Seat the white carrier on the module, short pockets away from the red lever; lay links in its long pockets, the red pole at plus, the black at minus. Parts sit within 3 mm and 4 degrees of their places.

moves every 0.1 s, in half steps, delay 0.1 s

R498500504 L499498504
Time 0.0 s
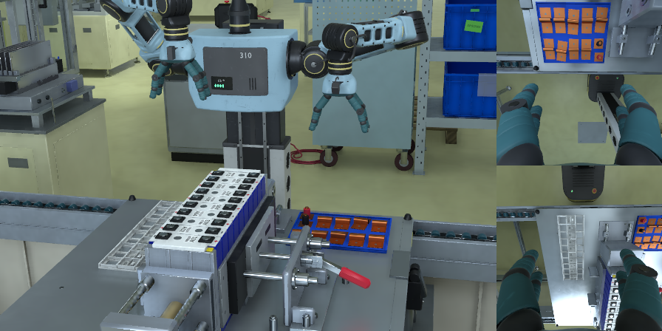C519 R455600673500600500597500475112t519434631i519566631m481566631r481434631e412548736 L555624671500600500403500525112t519566631i519434631m481434631r481566631e608574726

R498494504 L498494504
R498482504e502484498 L498482504e498480498
R500464502e502466498 L498464502e498462498
R500446502e502452498 L500446502e498448500
R499436504e502448498 L499436504e498442500
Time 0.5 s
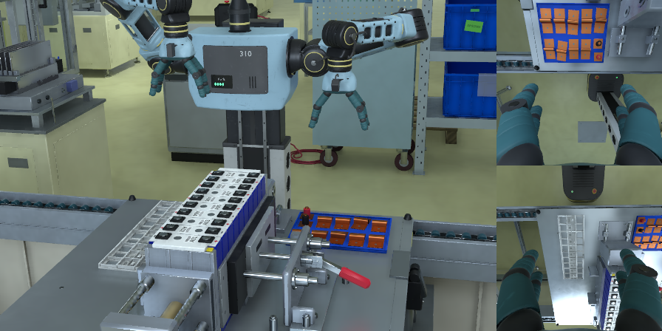C519 R455598673500600500597500475112t519434631i519566631m481566631r481434631e412546736 L554621671500600500403500525112t519566631i519434631m481434631r481566631e608572726

R498438504e502448498 L499438504e498442500
R498442504e502448498 L499442504e498442500
R498448504e500450498 L500446502e498444500
R498448504e500450498 L498448502e498446498
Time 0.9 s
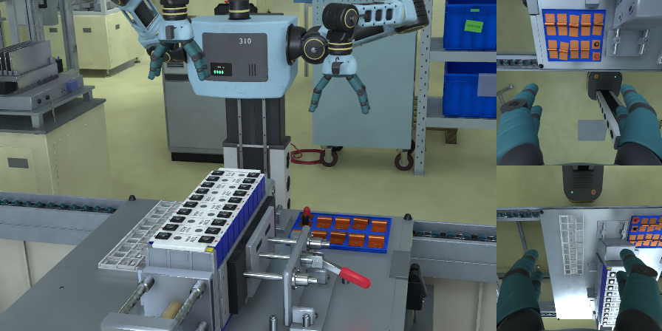C519 R455587673500600500597500475112t519434631i519566631m481566631r481434631e412537736 L555611671500600500403500525112t519566631i519434631m481434631r481566631e607562726

R498452504e500450498 L498450504e498448498
R498462504e498452498 L498460504e500452498
R498478504e499468496 L499476504
hold
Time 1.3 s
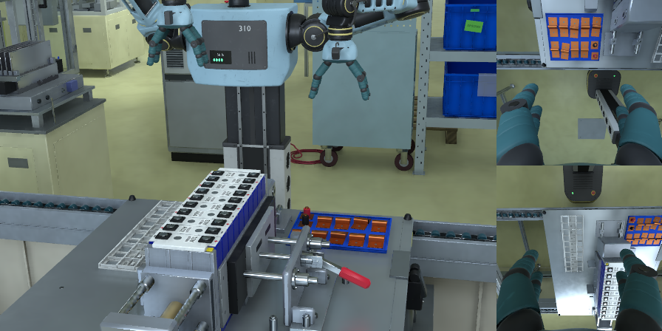C519 R455579673500600500597500475112t519434631i519566631m481566631r481434631e412528736 L555603671500600500403500525112t519566631i519434631m481434631r481566631e607553726

hold
hold
hold
B500500503
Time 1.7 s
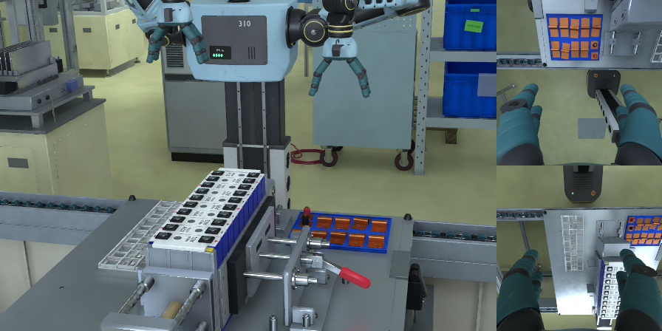C519 R455578673500600501597500475112t519434631i519566631m481566631r481434631e411526736 L555602671500600500403500525112t519566631i519434631m481434631r481566631e608551726

B500499509
B499497517
B499496524
B499496530
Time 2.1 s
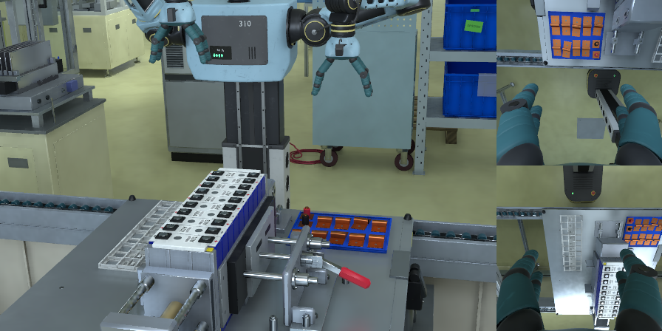C519 R457578672500600501597500478112t519434631i519566631m481566631r481434631e412526734 L557602673500600500403500522112t519566631i519434631m481434631r481566631e609551729

B499495536
R500498502 B498494542
B498493549
B498492554
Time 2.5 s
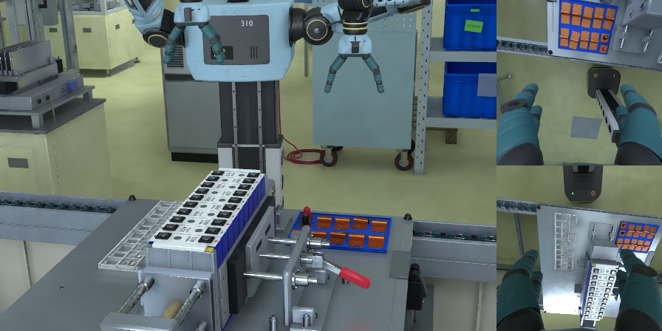C519 R467578669500600500599500488112t519434631i519566631m481566631r481434631e416526727 L566602681500600500401500512112t519566631i519434631m481434631r481566631e612551743

B498491559
B498491564
B498490569
B498489572
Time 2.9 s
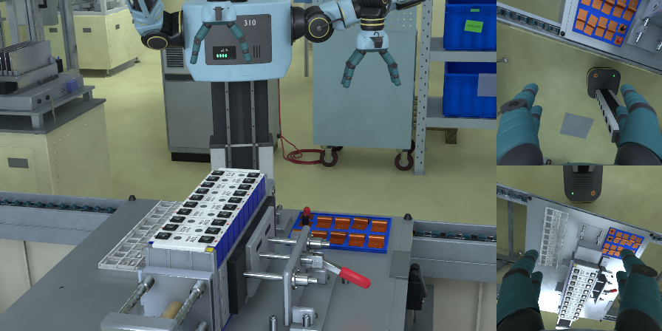C519 R484578668500600500600500506112t519434631i519566631m481566631r481434631e423526715 L579601697500600500400500494112t519566631i519434631m481434631r481566631e613551766

B498489575
B498489579
B498488581
B497488583
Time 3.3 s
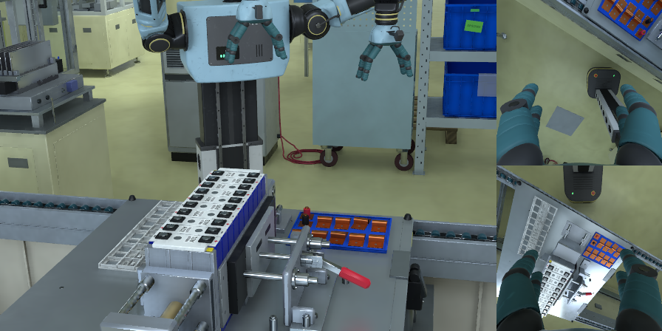C519 R506578670500600500596500528112t519434631i519566631m481566631r481434631e436526703 L592602720500600500404500472112t519566631i519434631m481434631r481566631e610551795

B497488584
B498488585
B498487585
B497487584
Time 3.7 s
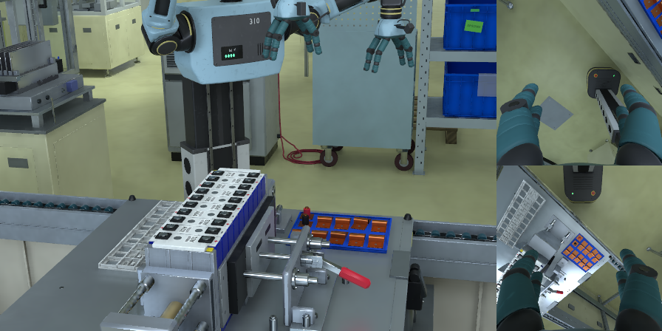C519 R528578679499600500586500551112t519434631i519566631m481566631r481434631e453526693 L600601749500600500414500449112t519566631i519434631m481434631r481566631e598552825

B497488583
B498488582
B498488580
B498489578
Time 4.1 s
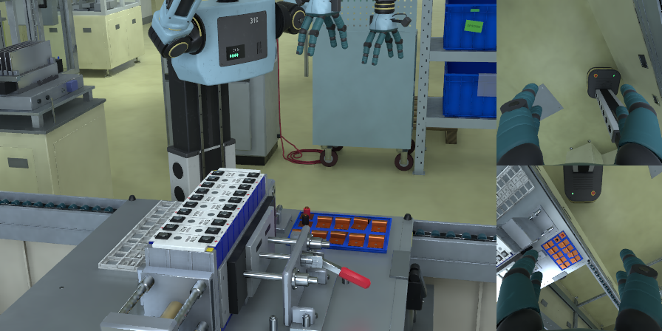C519 R548578693499600500570500571112t519434631i519566631m481566631r481434631e472526687 L600601778500600500430500429112t519566631i519434631m481434631r481566631e579551852

B498490574
B498490570
B497490566
B498491562
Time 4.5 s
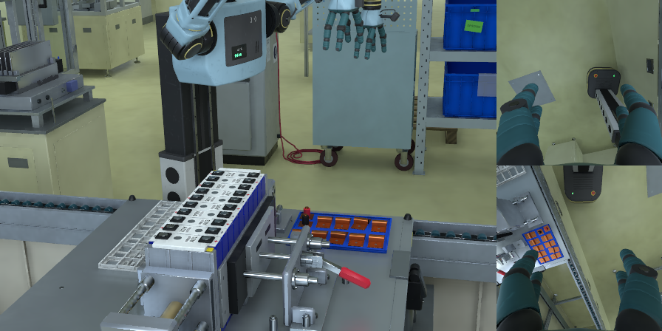C519 R563578709499600500553500585112t519434631i519566631m481566631r481434631e489526686 L594602804500600500447500415112t519566631i519434631m481434631r481566631e557551871

B498492557
B498493552
B498493546
B499494539
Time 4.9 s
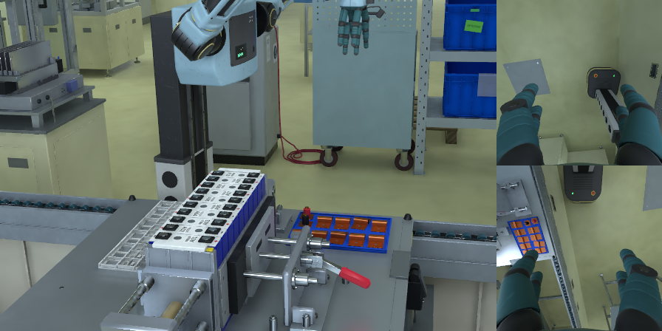C519 R571578724500600500537500593112t519434631i519566631m481566631r481434631e503526689 L585601823500600500463500407112t519566631i519434631m481434631r481566631e537551882

B499495533
B499496527
B499497520
B500498513
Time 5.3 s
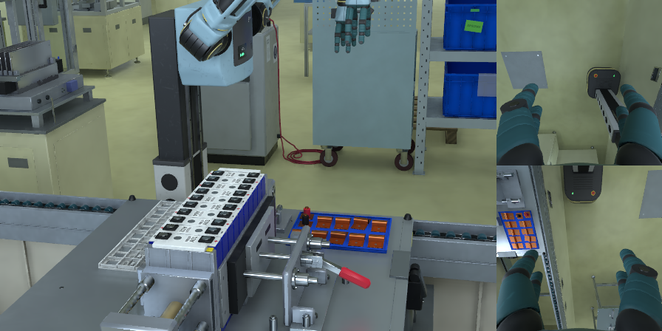C519 R575578733500600500527500596112t519434631i519566631m481566631r481434631e510526691 L578602833500600500473500404112t519566631i519434631m481434631r481566631e524551887

B500499507
hold
hold
hold
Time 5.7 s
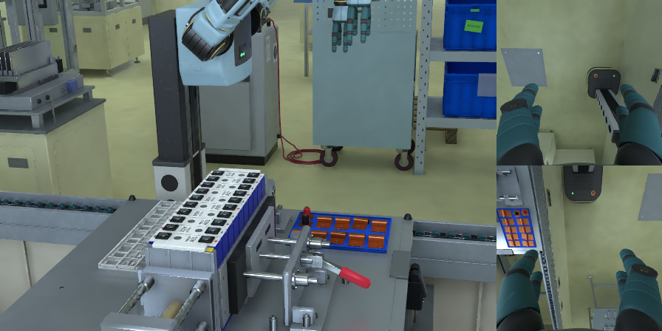C519 R576578735500600500524500597112t519434631i519566631m481566631r481434631e512526692 L576602835500600500476500403112t519566631i519434631m481434631r481566631e521551888

hold
R497498496
R497498490502496498500
R501498478506490499500
R503500464512480498500
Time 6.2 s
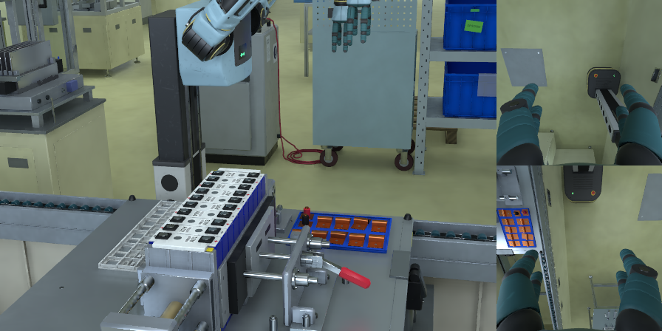C519 R576577735500600500524500597112t519434631i519566631m481566631r481434631e512526691 L576601835500600500475500403112t519566631i519434631m481434631r481566631e521551888

R505500446517474496500
R505502430521466493500
R505504414524460489500
R503510398524454483500
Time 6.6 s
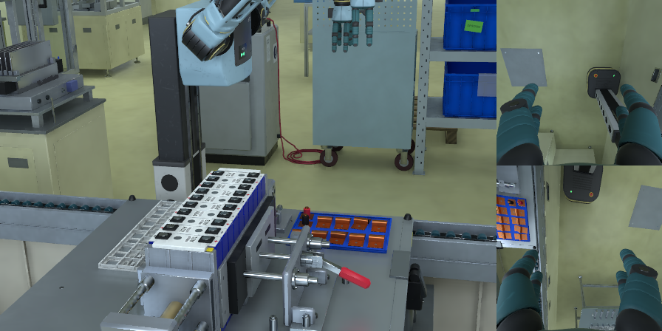C519 R577578727501600509510491599112t519434631i519566631m481566631r481434631e510529682 L577602835500600500475500403112t519566631i519434631m481434631r481566631e521551888

R499516383525450477500
R491524368524448469500
R482532355523448463500e425586394
R472540343517448458500e410594402
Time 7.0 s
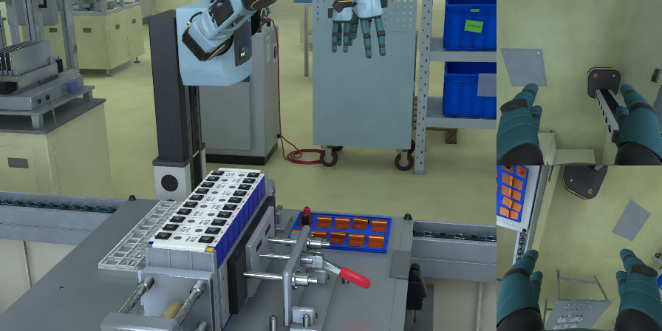C519 R578580708509596526479476595112t519434631i519566631m481566631r481434631e502538665 L577602835500600500475500403112t519566631i519434631m481434631r481566631e521552888

R459550333512448451500e396604412
R441560329503450446500
R423568327495454443500
R407574331485460444500
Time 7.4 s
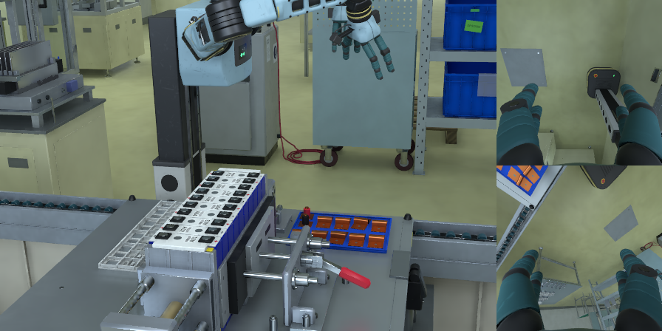C519 R573588681524588541444479580112t519434631i519566631m481566631r481434631e484556649 L577601835500600500475500403112t519566631i519434631m481434631r481566631e521552888

R388576335475464444500
R371578344464468449500
R355578353455470454500
R331580353448474467500e346558551
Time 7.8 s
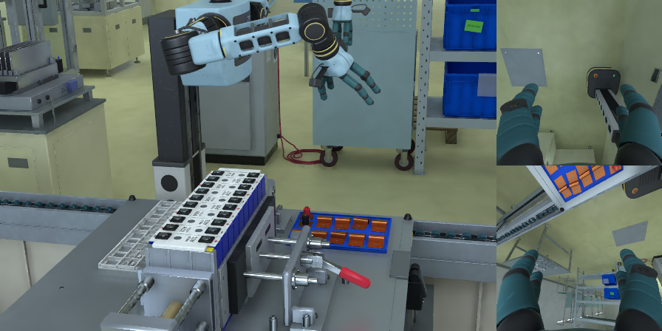C519 R555601651545581539425510565112t519434631i519566631m481566631r481434631e457572645 L576601834500600500475500403112t519566631i519434631m481434631r481566631e521552888

R292584342441476488500e354536566
R241582332438480514500e372514572
R200568339445482537500e387492576
R178544366455484551500
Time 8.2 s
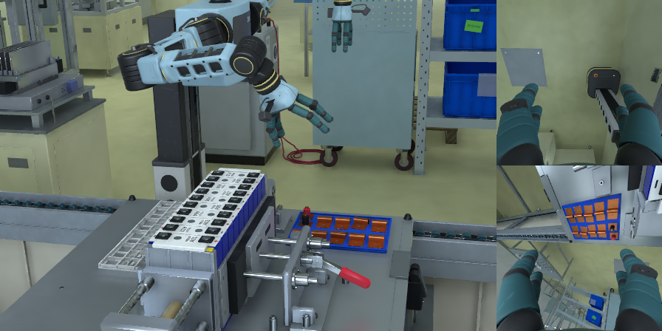C519 R522616623551584519419539545112t519434631i519566631m481566631r481434631e431581655 L576601835500600500475500403112t519566631i519434631m481434631r481566631e521551888

R179516405468484558500
R205490444479486556500e440458559
R243472475487490551500e453462554
R291464498494492544500e466464542
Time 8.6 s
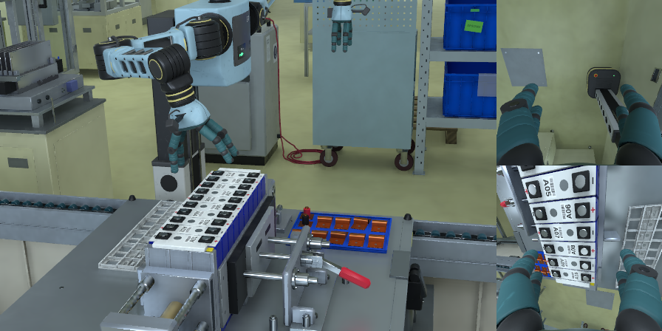C519 R467621603523597502407522529112t519434631i519566631m481566631r481434631e416576668 L576601834500600500475500403112t519566631i519434631m481434631r481566631e521551888

R342466506498496534500e475470535
R396474509501496524500
R447484505
R479492503
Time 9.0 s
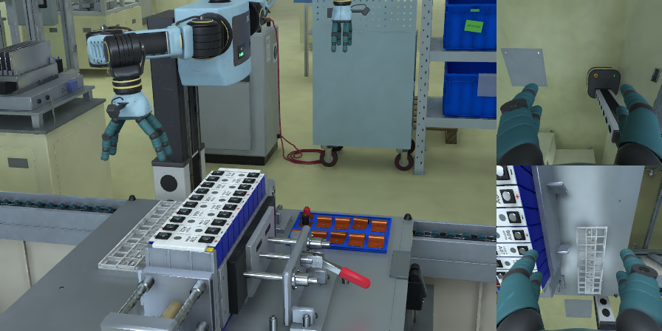C519 R435616602503600499403503525112t519434631i519566631m481566631r481434631e411571675 L576601835500600500475500403112t519566631i519434631m481434631r481566631e521551888

hold
hold
hold
hold
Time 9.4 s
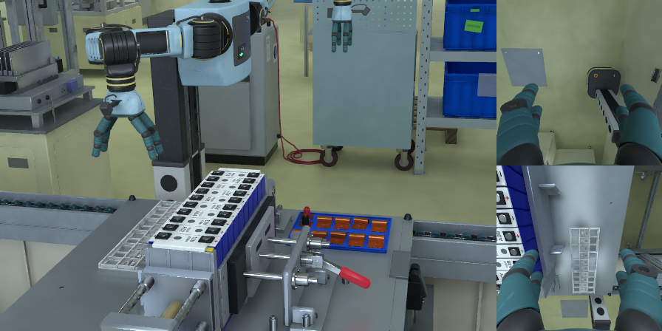C519 R433615603500600500403500525112t519434631i519566631m481566631r481434631e411570675 L576601835500600500475500403112t519566631i519434631m481434631r481566631e521551888

hold
hold
R502500502
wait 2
R500502502t500501500i500499500m500499500r500501500
R498522504t500512500i500488500m500488500r500512500
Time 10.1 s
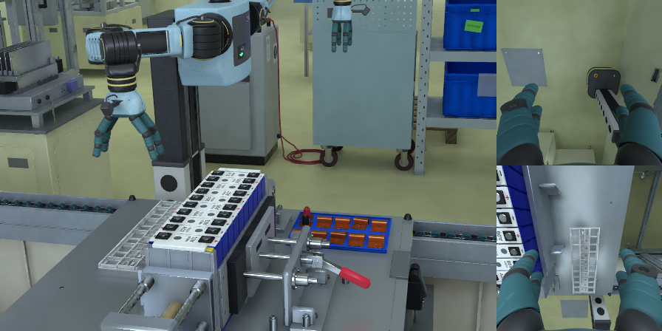C519 R433615603500600500403500525112t519434631i519566631m481566631r481434631e411570675 L576601835500600500475500403112t519566631i519434631m481434631r481566631e521551888

R497546508
R495576520t500511500i500489500m500489500r500511500
R496594534t500511499i500490499m500490499r500510499e482534532 Le500500500
R496584544t500511500i500489500m500489500r500511500
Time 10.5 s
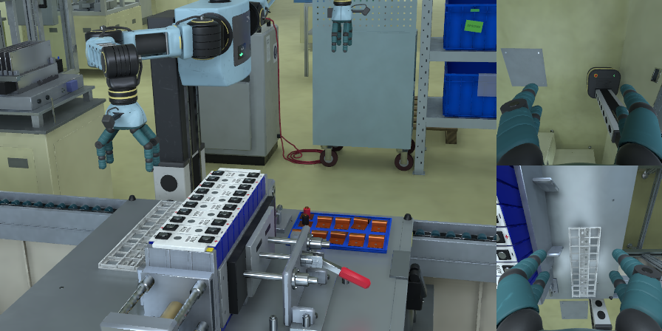C519 R432624604500600500403500525091t519447631i519554631m481554631r481446631e410572676 L576601835500600500475500403112t519566631i519434631m481434631r481566631e521551888

R502560547t500510500i500489500m500489500r500511500
R506542547t500504500i500493500e488440531 Le500500500
R506536547t500515499i500477498m500477498r500523498e508362515
R507540559t500505500i500493500m500493500r500507500e543306497
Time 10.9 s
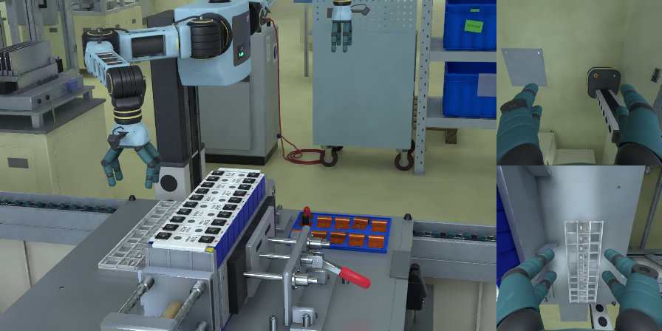C519 R433635612500600500403500524069t519458631i519542631m481542631r481458631e406573683 L576601835500600500475500403112t519566631i519434631m481434631r481566631e521551888

R509548576t500515498i500477496m500477496r500523496e572308487
R509554590t500494500i500509500m500509500r500491500e583346482
R507560600e572396485
R509566604e565432478
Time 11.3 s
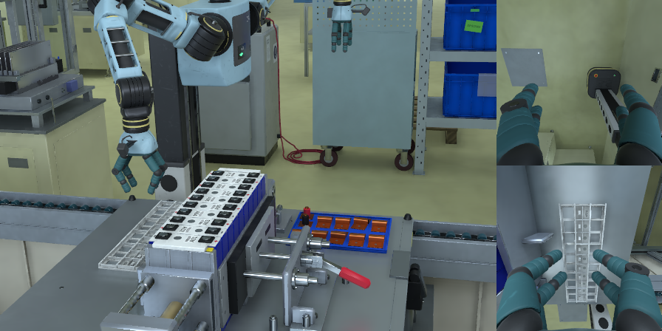C519 R435644625499600500403500524048t519466631i519530630m481530631r481470631e416542681 L576601835500600500475500403112t519566631i519434631m481434631r481566631e521551888

R511574604500502498500e561460465
R510578592e552486452
R509582572i500501500
R506582547
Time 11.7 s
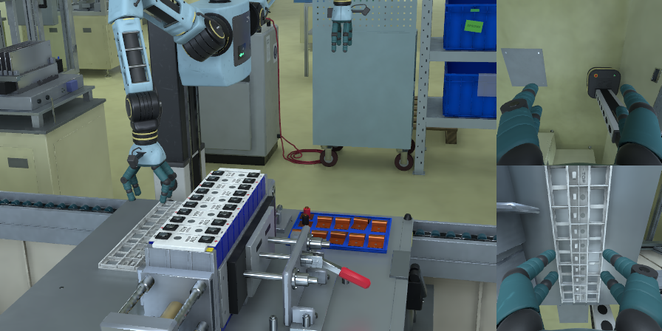C519 R436657642500600499403500525065t519460631i519541631m481541631r481459631e427533676 L576601835500600500475500403112t519566631i519434631m481434631r481566631e521551888

R503574527
R500562512
R499546506
R500532502
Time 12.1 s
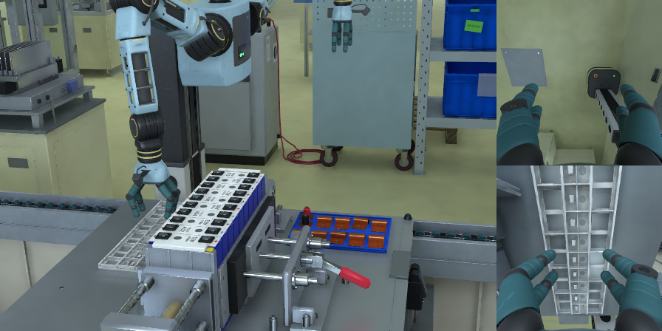C519 R437670646501600500403500525065t519459631i519541631m481541631r481459631e432540665 L576601835500600500475500403112t519566631i519434631m481434631r481566631e521551888

hold
hold
hold
hold
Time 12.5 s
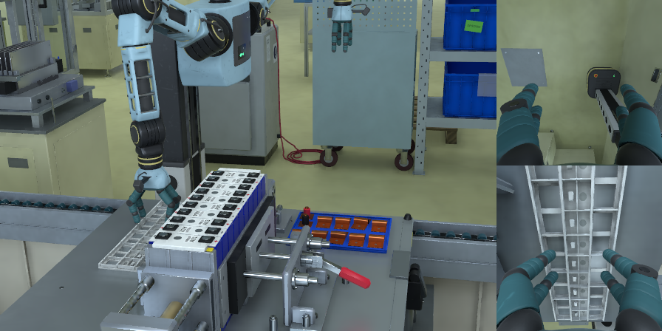C519 R437673647500600500403500525065t519459631i519541631m481541631r481459631e434543662 L576601835500600500475500403112t519566631i519434631m481434631r481566631e521551888

hold
hold
R498500500
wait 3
R502510500
R504520501
R504534501500498500500
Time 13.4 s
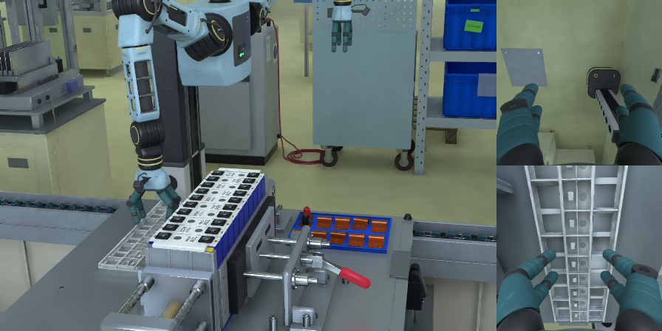C519 R437674647500600500403500525065t519459631i519541631m481541631r481459631e434543661 L576601835500600500475500403112t519566631i519434631m481434631r481566631e521551888

R502540500
R500536500
R498528500
R498516500
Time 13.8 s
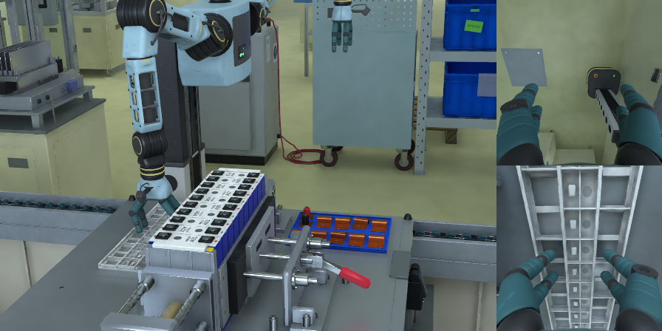C519 R438680646500600500403500524065t519459631i519541631m481541631r481459631e437549657 L576601835500600500475500403112t519566631i519434631m481434631r481566631e521551888

hold
hold
hold
Rt500505500i500495500m500495500r500505500
hold
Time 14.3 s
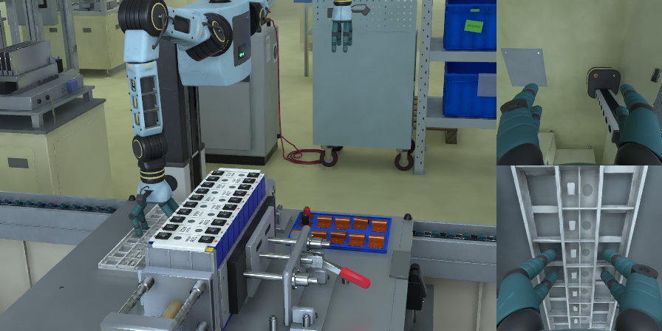C519 R438682646500600500403500525065t519459631i519541631m481541631r481459631e438551655 L576601835500600500475500403112t519566631i519434631m481434631r481566631e521551888

Rt500505500i500495500m500495500r500505500
Rt500505500i500495500m500495500r500505500
Rt500505500i500495500m500495500r500505500
Rt500505500i500495500m500495500r500505500
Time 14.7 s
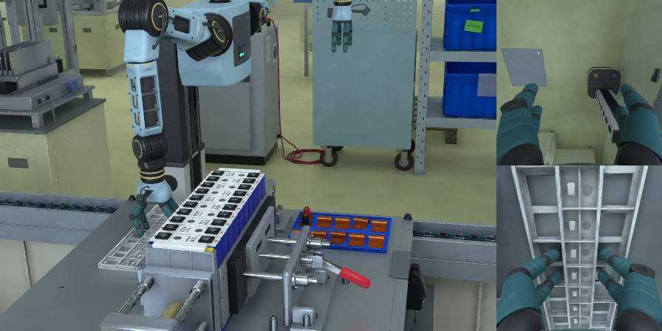C519 R438682646500600500403500524054t519465631i519536631m481536631r481464631e439551655 L576601835500600500475500403112t519566631i519434631m481434631r481566631e521551888

Rt500505500i500495500m500495500r500505500
Rt500505500i500495500m500495500r500505500
Rt500500501i500499500m500499500r500505500
Rt500501500i500499500m500499500r500501500
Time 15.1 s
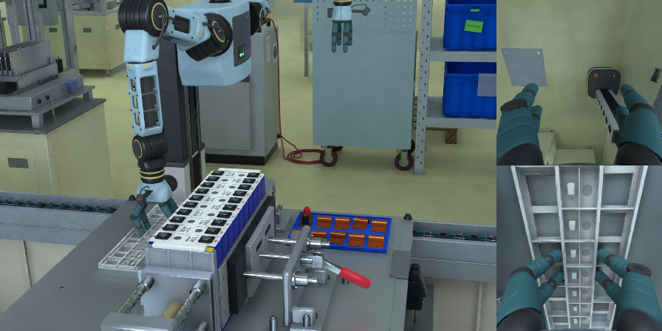C519 R438682646500600500403500524045t519470631i519532631m481532631r481470631e439551655 L576601835500600500475500403112t519566631i519434631m481434631r481566631e521551888

Rt500507498i500490498m500490498r500509498
Rt500513496i500480495m500480495r500518495
Rt500516496i500475493m500475493r500524493
Rt500515496
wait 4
R498496502
R498490502
R498482502
R498472500
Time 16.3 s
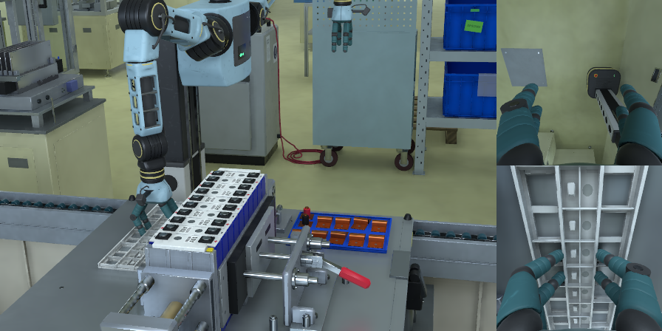C519 R438681646500600500403500524042t519472630i519530631m481530631r481472631e438550656 L576601835500600500475500403112t519566631i519434631m481434631r481566631e521551888

R497456496
R492438485
R481424459
R470416438
